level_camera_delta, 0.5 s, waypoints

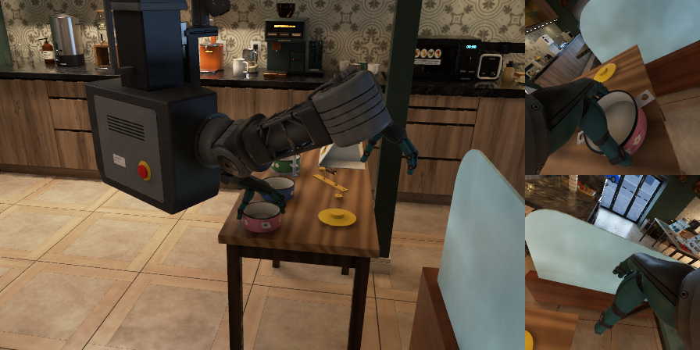R 315 385 1033, 5 99 14, 90 1 -43, 96, tips 15 -12 123, 21 106 124, 4 106 125, -13 107 122. L -2 620 1203, 8 100 1, -98 8 -18, 96, tips 15 21 118, 21 -114 119, 4 -114 120, -13 -113 118. Base. Camera 1438, 0 38 93, 100 0 0

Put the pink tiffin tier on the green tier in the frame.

R500500500 L499497501t501489504i499513506m500507503r500501501 B500500500
